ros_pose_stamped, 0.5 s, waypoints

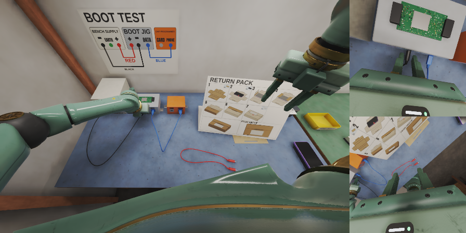R 278 -351 353, 0 0 -100, -74 -67 0, 50. L 571 77 49, 40 -9 -91, -22 -98 0, 22. Base. Head -13 55. Camera 124 -16 602, 56 -13 -82, -22 -97 0
right_pose: {position: {x: 0.2784, y: -0.3513, z: 0.3532}, orientation: {x: -0.914, y: 0.406, z: -0.001, w: 0.002}}
right_gripper: {position: 0.0500}
left_pose: {position: {x: 0.5705, y: 0.0771, z: 0.0491}, orientation: {x: 0.972, y: -0.107, z: 0.208, w: 0.021}}
left_gripper: {position: 0.0217}
base: {forward: 0.0000, left: 0.0000, turn_left: 0.000}
head: {pan: -0.226, tilt: 0.961}

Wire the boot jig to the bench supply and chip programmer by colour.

right_pose: {position: {x: 0.2775, y: -0.3514, z: 0.3534}, orientation: {x: -0.914, y: 0.406, z: -0.001, w: 0.002}}
left_pose: {position: {x: 0.5662, y: 0.0780, z: 0.0546}, orientation: {x: 0.972, y: -0.108, z: 0.207, w: 0.021}}
left_gripper: {position: 0.0277}
base: {forward: 0.0001, left: 0.0000, turn_left: 0.000}
